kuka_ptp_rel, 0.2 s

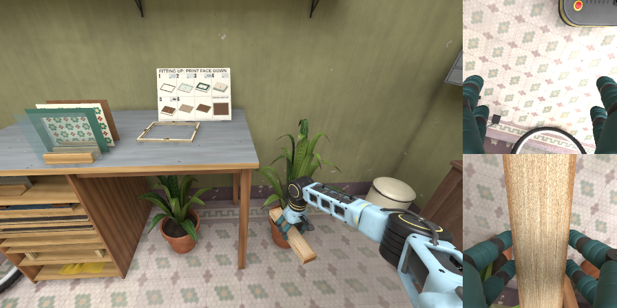R joints 48 54 -62 64 72 -74 -81, 506 -440 649, 0 0 -100, 5 100 0, 47, tips 18 -31 130, 19 32 131, -19 32 131, -19 -31 131. L joints 113 88 -113 134 -90 89 -134, 340 312 851, 0 0 -100, -100 0 0, 112, tips 19 66 131, 19 -66 131, -19 -66 131, -19 66 131. Torso joints 585. Base. Head -23 32. Camera 136 -35 1307, 78 -33 -53, -39 -92 0

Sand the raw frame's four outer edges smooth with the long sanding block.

R: GRIP(33.0)
L: PTP_REL {A1 0.90, A2 -0.01, A3 -0.97, A4 0.00, A5 -0.02, A6 -0.06, A7 0.01}
SET_torso({t1 17.4})
